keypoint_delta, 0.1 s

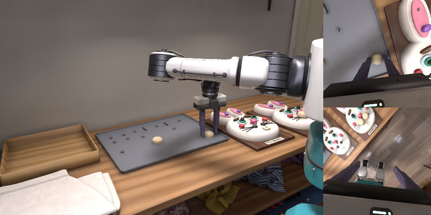R 672 147 792, 0 100 0, 90 0 -45, 128. L 192 457 972, 0 100 0, 96 -1 29, 49. Base. Camera 1238, -1 33 95, 100 3 0

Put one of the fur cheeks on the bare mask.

R500500500 L500500500495500499505500501 B500500500
